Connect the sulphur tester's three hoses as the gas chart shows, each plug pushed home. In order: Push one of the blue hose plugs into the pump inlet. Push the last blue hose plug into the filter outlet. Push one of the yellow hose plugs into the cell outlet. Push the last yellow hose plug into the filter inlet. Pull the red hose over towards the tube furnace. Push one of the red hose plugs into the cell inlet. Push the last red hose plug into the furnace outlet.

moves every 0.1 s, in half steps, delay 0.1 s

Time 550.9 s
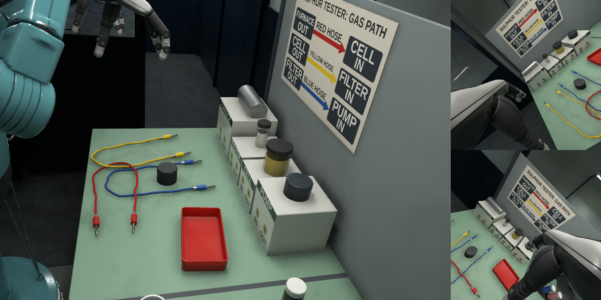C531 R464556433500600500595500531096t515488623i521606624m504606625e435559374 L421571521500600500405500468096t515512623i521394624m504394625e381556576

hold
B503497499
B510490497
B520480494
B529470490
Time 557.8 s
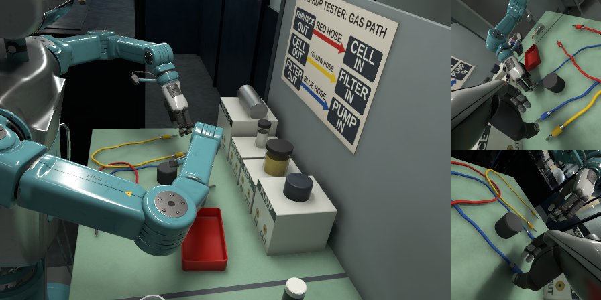C531 R501656471517598505471500596034t515522624i521571625m504571625e489610376 L483635506516598511440501580033t515477624i521429626m504429625e410597569

R500518500 L506508487499488503500
R500514500 L504506491499490503500e510496497
R500508500 L501504495
hold
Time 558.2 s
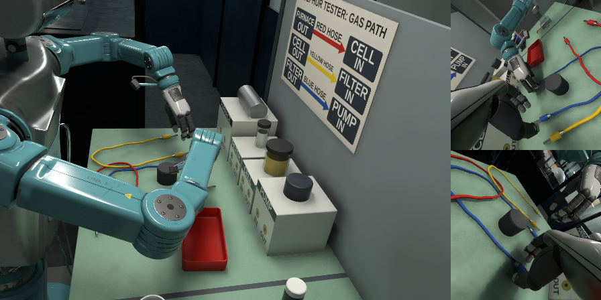C531 R501659471517598505471500596034t515522624i521571625m504571625e489611376 L484636504513598512435500576033t515477624i521429626m504429625e412597568

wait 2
R500500500
hold
R500504500
hold
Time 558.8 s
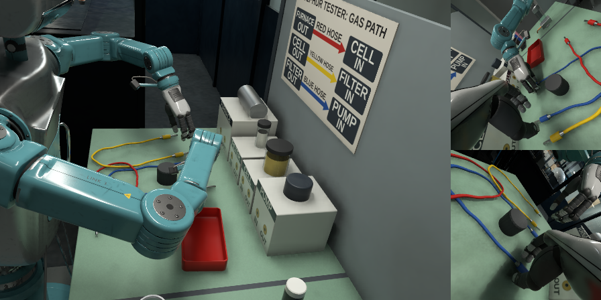C531 R501659471517598505471500596034t515522624i521571625m504571625e489611376 L484637504513598512435500576033t515477624i521429626m504429625e412597568

hold
hold
Rt500506500i500496500m500495500
hold
Rt500506500i500496500m500495500
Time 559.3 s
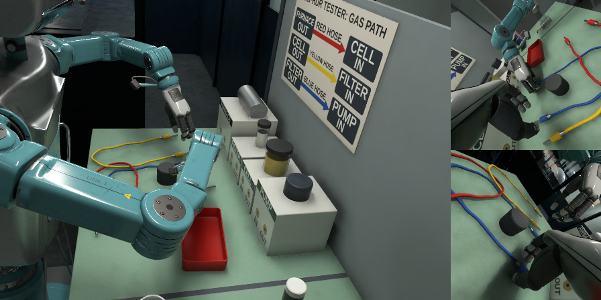C531 R501659471517598505471500596029t515525624i521569625m504569626e489612376 L484637504513598512435500576033t515477624i521429626m504429625e412597568

Rt500505500i500496500m500495500
Rt500504500i500496500m500495500
Rt500504500i500496500m500494500
Rt500504500i500496500m500494500
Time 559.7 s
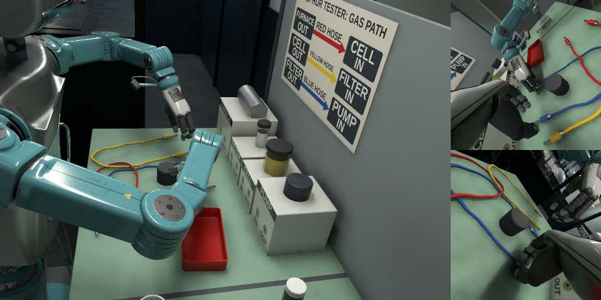C531 R501659471517598505471500596017t515531624i521564625m504562626e489612376 L484637504513598512435500576033t515477624i521429626m504429625e412597568

Rt500505500i500496500m500494500
Rt500502500i500496500m500497500
Rt500499499i500496500m500500499
Ri500495500
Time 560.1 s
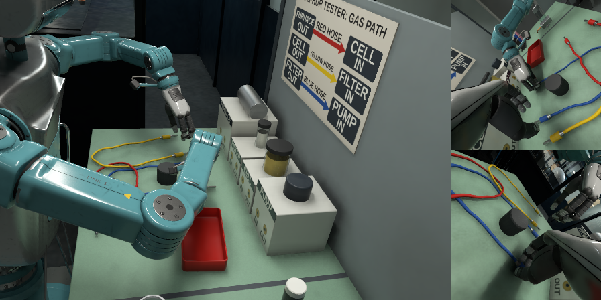C531 R501659471517598505471500596011t515533625i521560625m504558626e489612376 L484637504513598512435500576033t515477624i521429626m504429625e412597568

Rt500509498i500497499m500496499
Rt502522493i499491496m500492497
Rt502522493i499490495m500492497
Rt502521492i499488495m501491496
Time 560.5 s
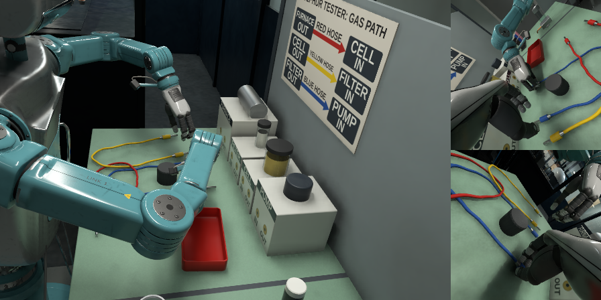C531 R501659471517598505471500596007t515536624i521558625m504557626e489612376 L484637504513598512435500576033t515477624i521429626m504429625e412597568

Rt502521492i499487495
R500498500m501491496
R500488500
R500478500
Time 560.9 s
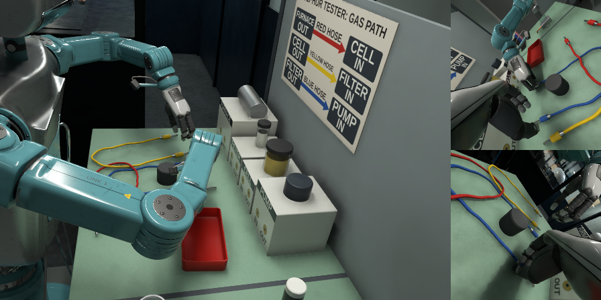C531 R501659471517598505471500596006t515537624i520558625m504556625e489611376 L484637504513598512435500576033t515477624i521429626m504429625e412597568

R502468499e508480498
R502466499
R503464498
R504464495m500497499
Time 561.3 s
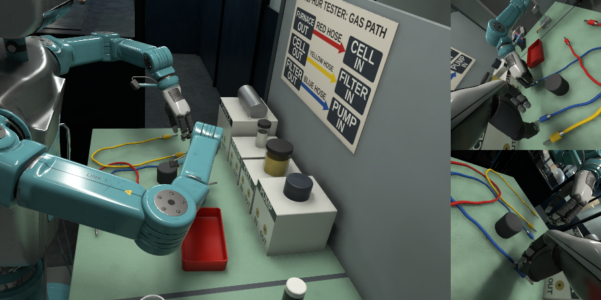C531 R501653471517598505471500596000t515545621i520553623m505551623e490607376 L484637504513598512435500576033t515477624i521429626m504429625e412597568

R508464486t500494503i501503502m500502503
R514462477t500497503i501500502m500500502
R522462468500498500500
R527466460500496500500t500502501i500495500
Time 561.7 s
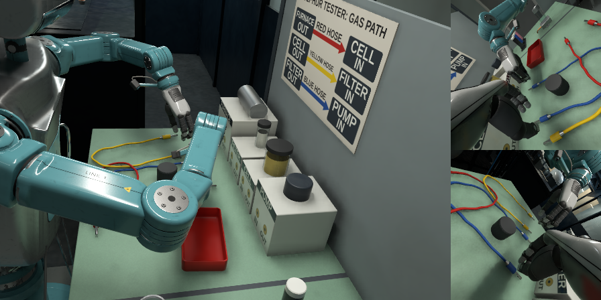C531 R504645467518598505471500596000t515541624i521555626m504551625e491604372 L484637504513598512435500576033t515477624i521429626m504429625e412597568

R529472455500496500500t501509497i499493498m500497499
R529480452500496500500t502521491i499486494m500493497
R526490451t504531483i498480489m500489494
R524500450499498498500t504529484e493494462
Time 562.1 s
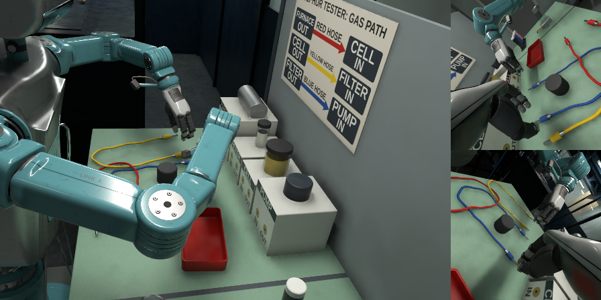C531 R510639458517598506468500595000t515545623i521552625m504549624e490602365 L484637504513598512435500576033t515477624i521429626m504429625e412597568

R522506447499496498500t505527485
R523506446500496500500t505525487m502494497
R523508446t505524487
R523508449500498500500
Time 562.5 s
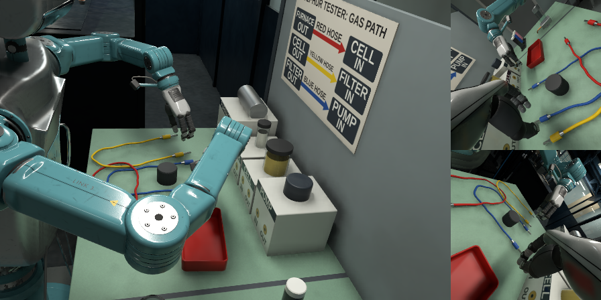C531 R514640447518598507466500594000t514549622i522551625m503547623e488602357 L484637504513598512435500576033t515477624i521429626m504429625e412597568

R520510453m502493496
R520510460500496500500
R521512469
R519516474
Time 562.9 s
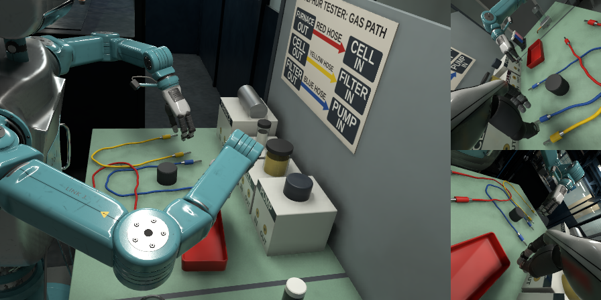C531 R519642437518598507464500593000t514549622i522552625m503547624e486604352 L484637504513598512435500576033t515477624i521429626m504429625e412597568

R521522480
R521524485499500498500
R517524490499498498500
R515522493
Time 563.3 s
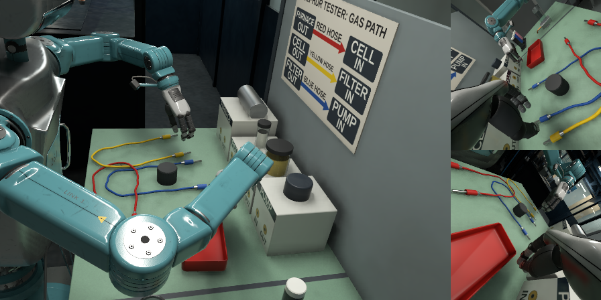C531 R523647433518598507464500593000t514549622i522552625m503547624e485606352 L484637504513598512435500576033t515477624i521429626m504429625e412597568

hold
hold
R500500500
hold
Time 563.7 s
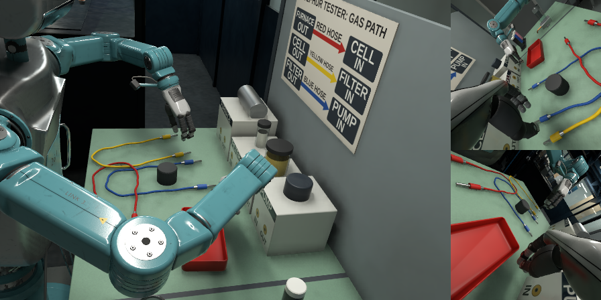C531 R525649433518598507463500593000t514549622i522552625m503547624e485606352 L484637504513598512435500576033t515477624i521429626m504429625e412597568

hold
R498494504t504519490i497484492m501496497
R492486510t502500498i499498497m500507500
R484478517501502502500t501481502i499513500m500519502e504484502
R482476520t501479502i499516500m500520502
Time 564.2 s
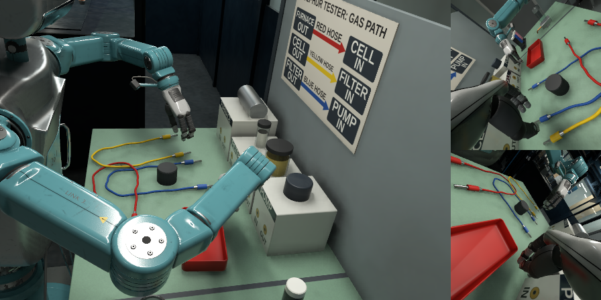C531 R523646435518598507464500593000t515545622i522556624m503554624e486605353 L484637504513598512435500576033t515477624i521429626m504429625e412597568

R480480524501502502500t500478503i500515502m501516502
R478486530501502502500i499508501
R475494536501504502500
R474498542501504502500t500498500
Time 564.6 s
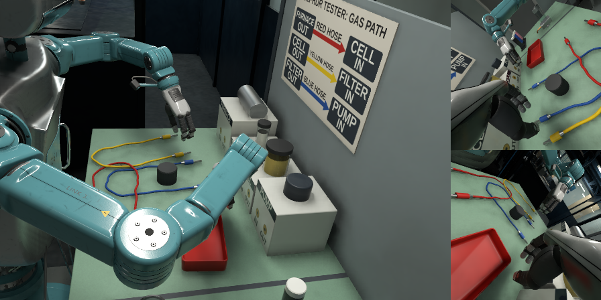C531 R518643441517598507466499594031t515524625i521570626m504570626e487603355 L484637504513598512435500576033t515477624i521429626m504429625e412597568

R470502547502504503500
R469502549
R467502553503504501500
R468500555503504501500
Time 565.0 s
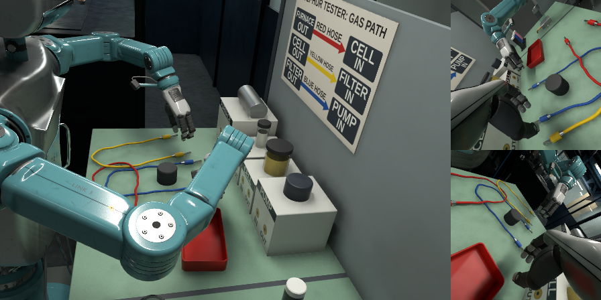C531 R512644451516598508468498595032t515523624i521570626m504570626e488605360 L484637504513598512435500576033t515477624i521429626m504429625e412597568

R469500554502504503500e510498531
R474500553502504503500
R477502551
R480502547503502501500
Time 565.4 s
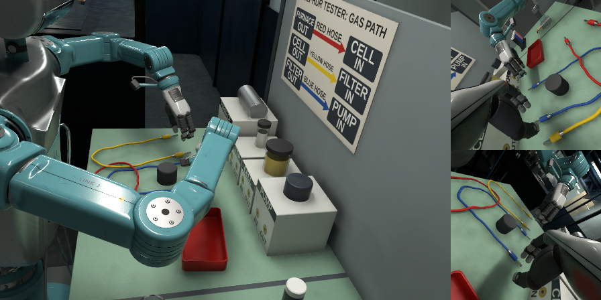C531 R506644462514599508471496596032t515523624i521570626m504570626e490605368 L484637504513598512435500576033t515477624i521429626m504429625e413597568

R482514544
R486530542
R489540532500502500500
R493542523
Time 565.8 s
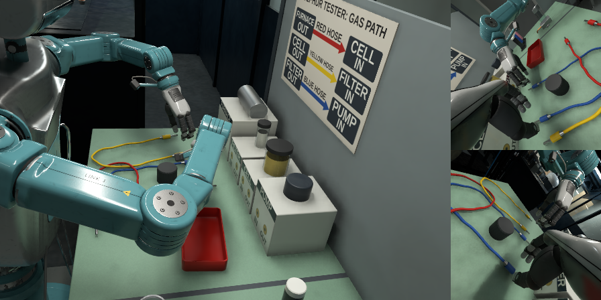C531 R503649471514599509472495596032t515523624i521570626m504570626e490607375 L484637504513598512435500576033t515477624i521429626m504429625e412597568

R497542511
R499540505
R498536501
R499530498
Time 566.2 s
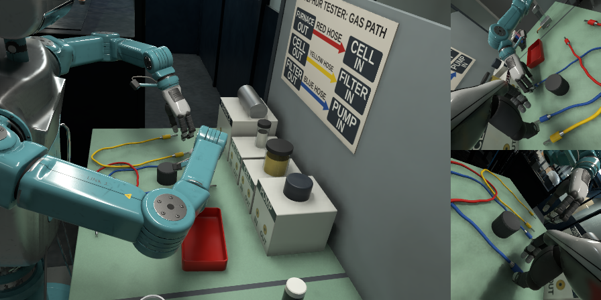C531 R502657472514599509472495596032t515523624i521570626m504570626e489612376 L484637504513598512435500576033t515477624i521429626m504429625e412597568

R499522498
hold
hold
Rt500501500i500498500m500499500
Rt500505500i500494500m500494500
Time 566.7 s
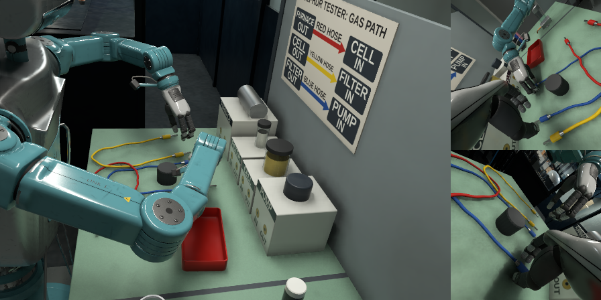C531 R502660472514599509472495596032t515523624i521570626m504570626e488613376 L484637504513598512435500576033t515477624i521429626m504429625e412597568

hold
Rt500505500i500494500m500494500
Rt500505500i500494500m500494500
Rt501505500i500494500m500494500
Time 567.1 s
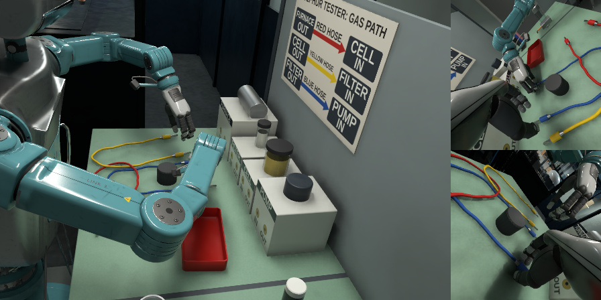C531 R502660472514599509472495596020t514528625i521562626m504562626e488613376 L484637504513598512435500576033t515477624i521429626m504429625e412597568

Rt501505500i500493500m500494500
Rt501506500i500493500m500494500
Rt501506500i500493500m500494500
R500504500t501504499i500496499m500498499
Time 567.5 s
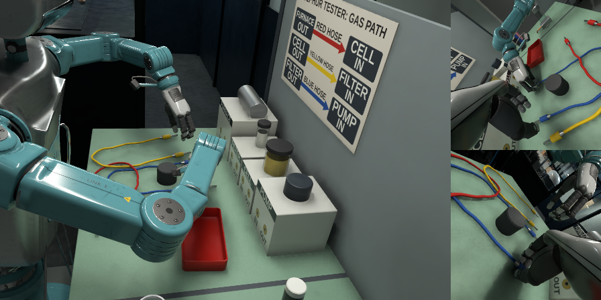C531 R502659472514599509472495596011t515530625i521557627m504556627e488613376 L484637504513598512435500576033t515477624i521429626m504429625e412597568

Rt501508497i500494497m500498498
Rt501513496i500492496m500497497
Rt502515496
Rt502514496
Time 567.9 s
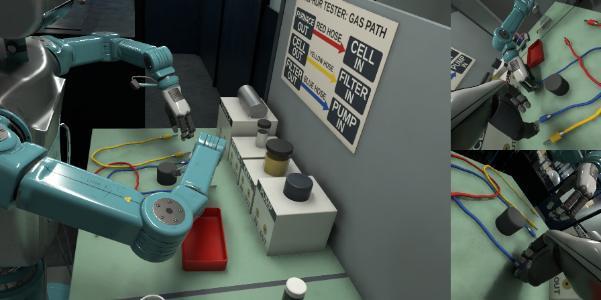C531 R502660472514599509472495596010t514531625i522555626m504556625e488613376 L484637504513598512435500576033t515477624i521429626m504429625e412597568

Rt502513496i499492497
Rm500496498
hold
hold
R500496500
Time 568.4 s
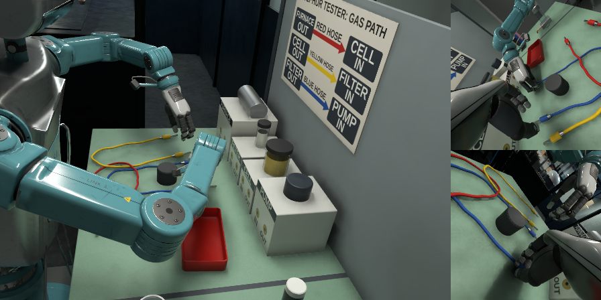C531 R502660472514599509472495596010t514531624i521556626m504556625e488613376 L484637504513598512435500576033t515477624i521429626m504429625e412597568

R500490500e503488498
R500482500
R500478500
R500476500501500502500
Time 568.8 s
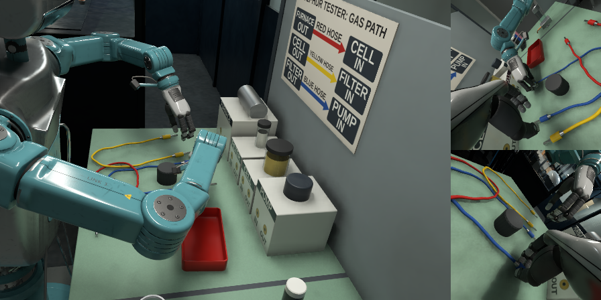C531 R502657472514599509472495596010t515531624i521556626m504556625e489611376 L484637504513598512435500576033t515477624i521429626m504429625e412597568

R500476500
R502480499
R501484502
hold
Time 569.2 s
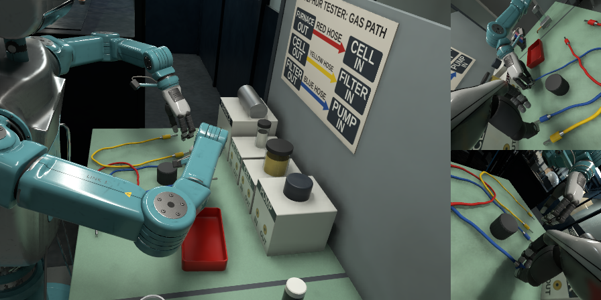C531 R502652472514599509472495596010t515531624i521556626m504556625e490609376 L484637504513598512435500576033t515477624i521429626m504429625e412597568

R500496500
hold
hold
hold
R503490493
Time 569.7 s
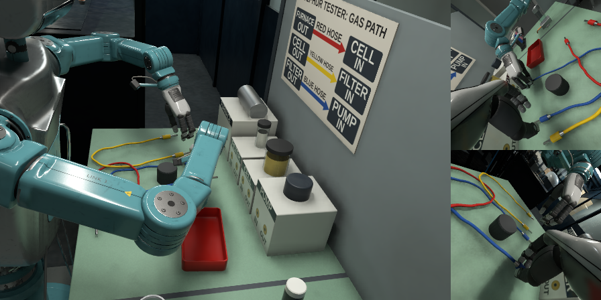C531 R502652472514599509472495596010t515531624i521556626m504556625e490609376 L484637504513598512435500576033t515477624i521429626m504429625e412597568

R506480487
R509470480
R512468477
R516468472500502500500
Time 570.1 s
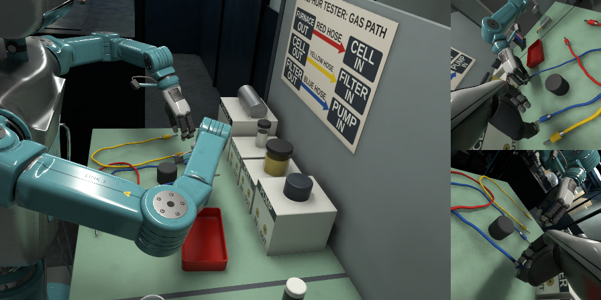C531 R504647468514599510472495596010t515531624i521556626m504556625e490606372 L484637504513598512435500576033t515477624i521429626m504429625e412597568

R516470469
R517472466
R518478464498502501500
R522486459
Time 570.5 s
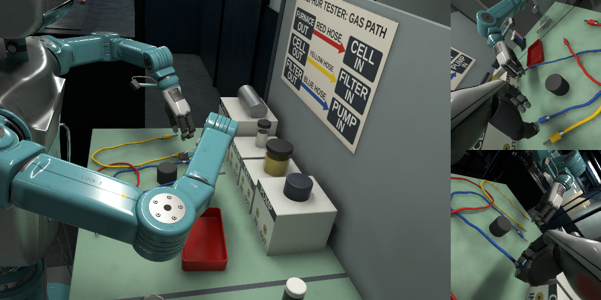C531 R508641462514599509473495596010t515531624i521556626m504556625e490604367 L484637504513598512435500576033t515477624i521429626m504429625e412597568

R521496454
R524502450500502500500e492496460
R526504447i499491496m500497499
R525506445
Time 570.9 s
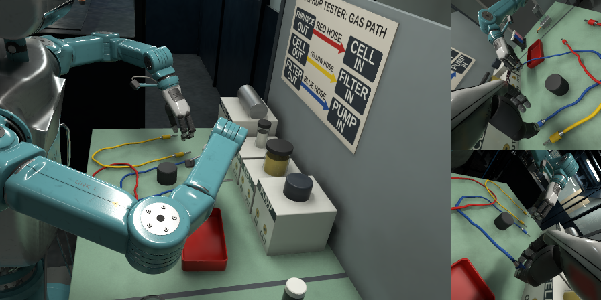C531 R513641451514599509475495597010t515531624i521556626m504556625e488603359 L484637504513598512435500576033t515477624i521429626m504429625e412597568

R525508445
R523510449500502500500
R523512453
R523512460
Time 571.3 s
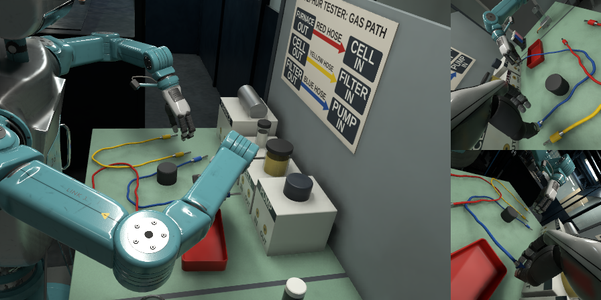C531 R518643441514599509476495597010t515531624i521556625m504556625e486605352 L484637504513598512435500576033t515477624i521429626m504429625e412597568

R523512469
R523518477
R524522481498502501500
R522524486
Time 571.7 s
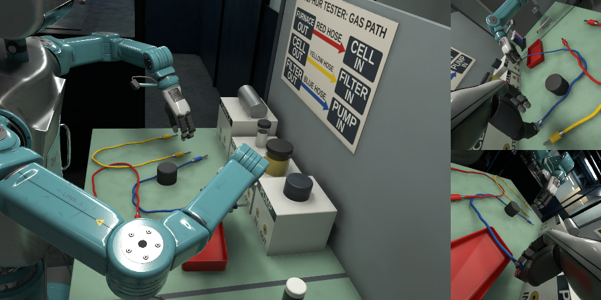C531 R523646435514599509476495597010t515531624i521556625m504556625e485606350 L484637504513598512435500576033t515477624i521429626m504429625e412597568

R519522493
R511514495
hold
hold
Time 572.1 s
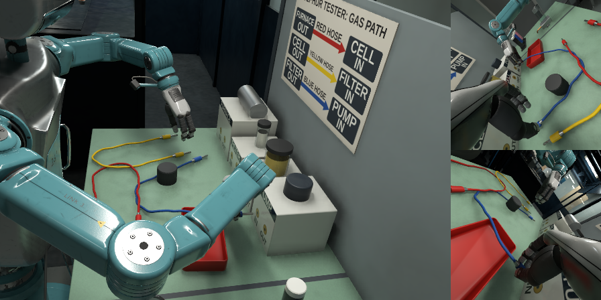C531 R525649434514599508476495597010t515531624i521556625m504556625e485607351 L484637504513598512435500576033t515477624i521429626m504429625e413597568

hold
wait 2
R505498501501500497500
R509498504t500513496
R512498504502498499500
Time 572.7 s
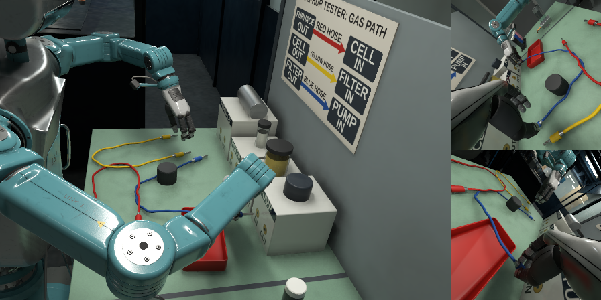C531 R526649434515599508477495597010t515531624i521556625m504556625e485607351 L484637504513598512435500576033t515477624i521429626m504429625e413597568

R509500504e504492507
R505500501
R503500501499500498500
hold
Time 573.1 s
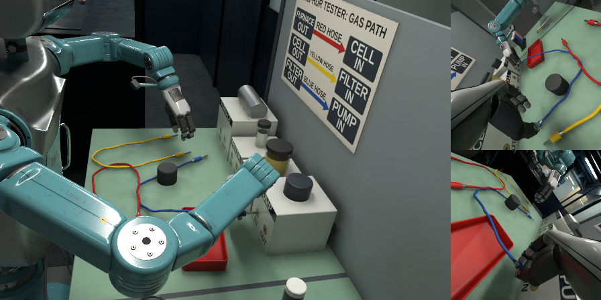C531 R527649435515598509476495597009t514532624i521556625m504556625e485606352 L484637504513598512435500576033t515477624i521429626m504429625e412597568

R500500500
hold
hold
hold
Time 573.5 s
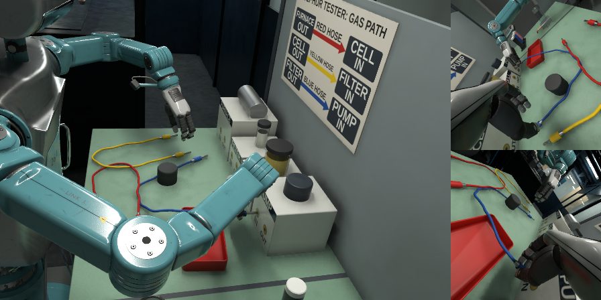C531 R528649435516598509476495597009t514532624i521556625m504556625e485606352 L484637504513598512435500576033t515477624i521429626m504429625e412597568

hold
R503500501
R508500502
R511498503
R514498503
R512500504
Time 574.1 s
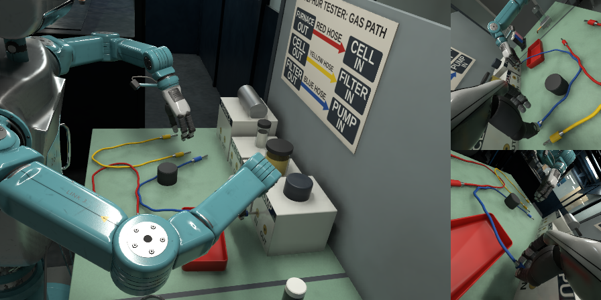C531 R529649435515598509476495597009t514532624i521556625m504556625e486606354 L484637504513598512435500576033t515477624i521429626m504429625e412597568

R509502504
R505500501
hold
hold
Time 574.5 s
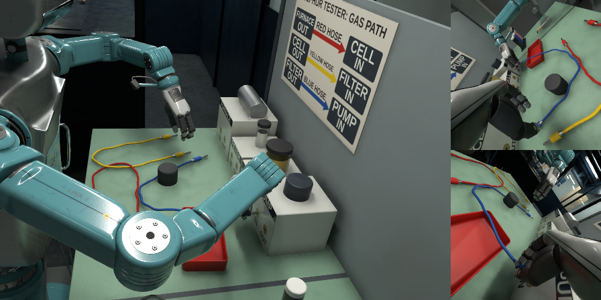C531 R531649435515598509476495597009t515532624i521556625m504556625e486606355 L484637504513598512435500576033t515477624i521429626m504429625e412597568

hold
R505502501t500517495i499488496m501496499
R510502501t500518494m501496498
R513500502i499487495
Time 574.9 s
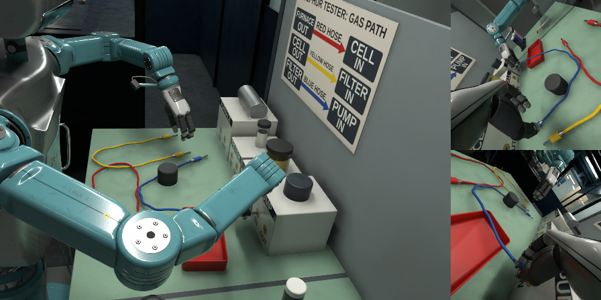C531 R531649436515598509476495597009t516532624i521556626m505556625e486606356 L484636504513598512435500576033t515477624i521429626m504429625e412597568

R515500502m500496498
R514502503
R511500503
R511500503
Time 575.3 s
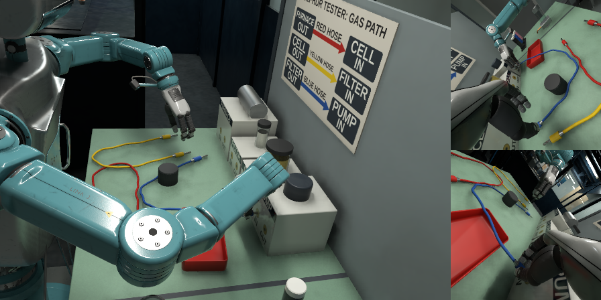C531 R533649436515599509475495597009t516532624i520556626m505556625e487606357 L484636504513598512435500576033t515477624i521429626m504429625e412597568

hold
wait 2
R511502503t499525490i499483492m500494497
R515502502t499528488i499481491m500493497
R517502501
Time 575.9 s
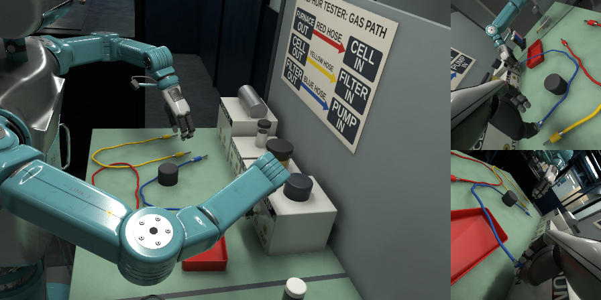C531 R533649436515599509475495597008t517532624i519555625m504555625e487606358 L484636504513598512435500576033t515477624i521429626m504429625e412597568

R518502503
Rt497528488i498480491
hold
hold
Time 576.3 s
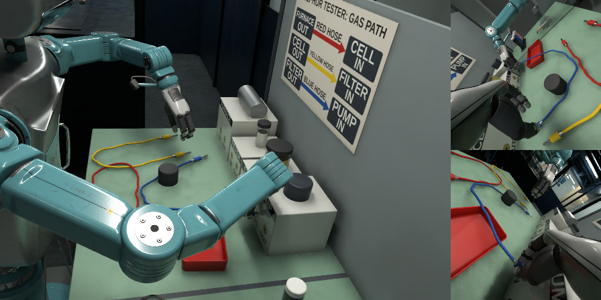C531 R534649436515599509476495597007t518533624i524555626m504555625e488606359 L484636504513598512435500576033t515477624i521429626m504429625e412597568

hold
hold
hold
R508504502
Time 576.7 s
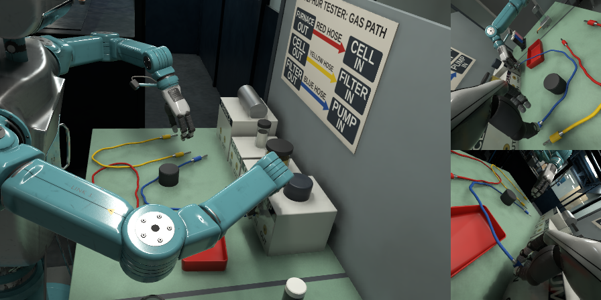C531 R535649436515598509476495597007t518533624i526555626m504554625e488606359 L484636504513598512435500576033t515477624i521429626m504429625e412597568

R511506503t496530487i494478489m500493497
R511506503t496531486i494477488
R513504502
Rt495526489i499482491m501495497
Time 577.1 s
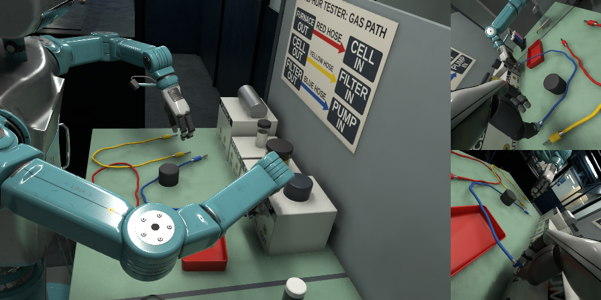C531 R535648436515599509475495597006t517533624i520555625m504554625e488606359 L483636504513598512435500576033t515477624i521429626m504429625e412597568

R513506502t494521492i500486494m501496498
Rt493516494i502490496m501498499
Rt497507498i503496499m500499500
Rt503499500i501500500m499501500
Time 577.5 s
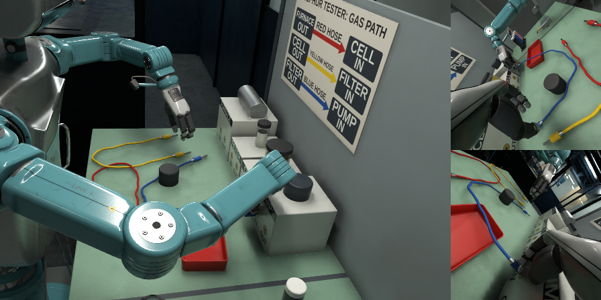C531 R536647436516598509476495597000t513539622i521551624m505553624e488605360 L484636504513598512435500576033t515477624i521429626m504429625e412597568

R503514501t503498501i500501501m499503501
Rt502494501i500507501m499508501
Rt502489502i500514501m500510501
Rt502488502i500514501m500515502
Rt502487503i500511501m500513502
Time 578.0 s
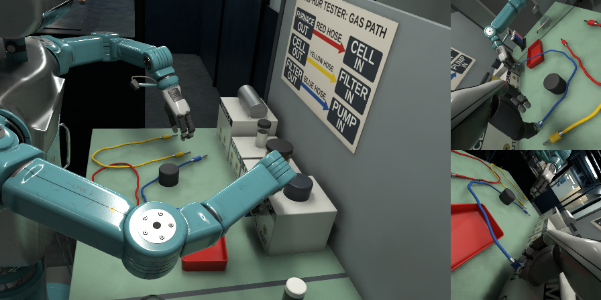C531 R536649436516598509475495597017t515530624i521563625m505561624e488606360 L484637504513598512435500576033t515477624i521429626m504429625e412597568

Rt501494501i500505500m500512501
Rt500498500m499509501
Rt500501500m499507501
hold
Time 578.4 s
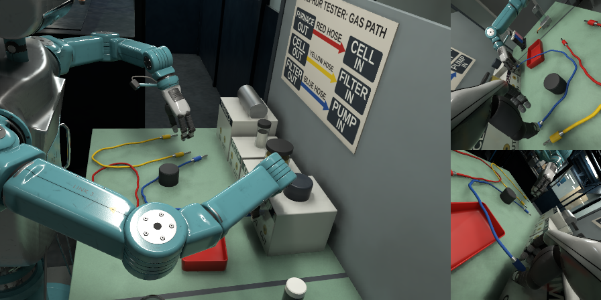C531 R536649436515598509475495597030t515525625i521568625m504571625e488606360 L484636504513598512435500576033t515477624i521429626m504429625e412597568

Rm499503501
Rm499502501
Rm499501501
hold
Rm499500501
R495502499m499500501
R486502497m499500501
R478504495m499499500
